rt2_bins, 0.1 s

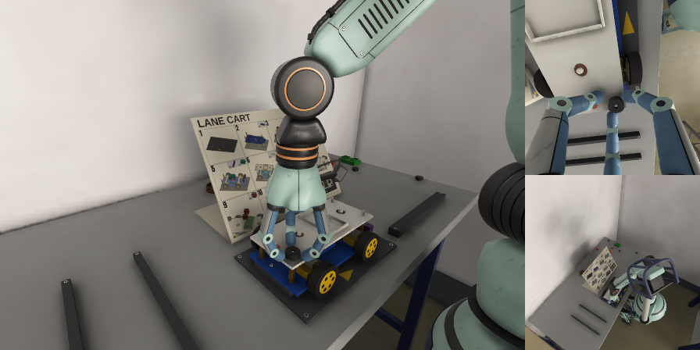R 219 224 92, 0 0 -100, -76 65 0, 32, tips 0 -24 146, 21 12 147, -21 12 147. Base. Camera -20 488 360, 71 -60 -37, -64 -77 0

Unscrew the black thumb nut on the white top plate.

0 127 128 128 128 128 85 198 128 128 128 128 128 128 128 128 128 128 128 128
